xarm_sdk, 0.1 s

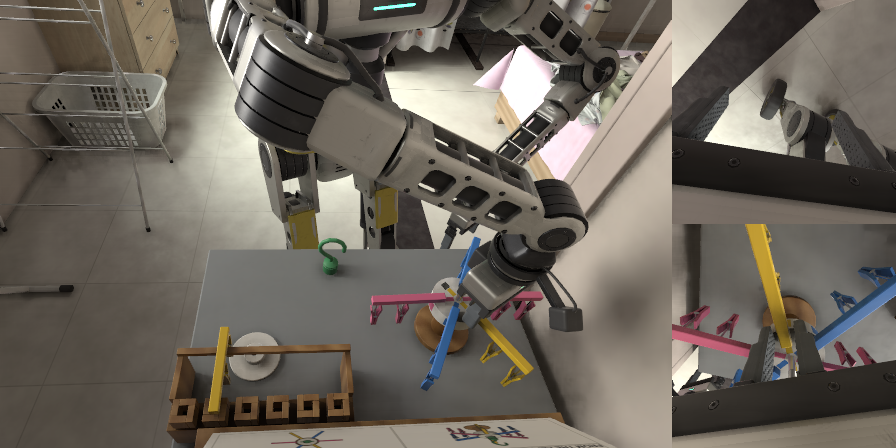R 494 -30 911, 0 0 -100, 14 -99 0, 22. L 219 250 642, 0 0 -100, 26 -97 0, 110. Base. Camera 642 -372 1405, -57 34 -74, 43 90 7
right.set_servo_cartesian([494.0, -29.9, 910.9, -179.9, 0.2, 8.3])
right.set_gripper_position(169)
left.set_servo_cartesian([218.5, 250.4, 642.0, 179.9, 0.0, 15.0])
left.set_gripper_position(850)
base.move(0.0, 0.0, 0.0)

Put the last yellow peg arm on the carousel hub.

right.set_servo_cartesian([494.0, -29.9, 914.9, -179.9, 0.1, 8.3])
left.set_servo_cartesian([218.5, 250.5, 641.9, 179.9, 0.0, 15.0])
base.move(0.0, -0.1, 0.0)
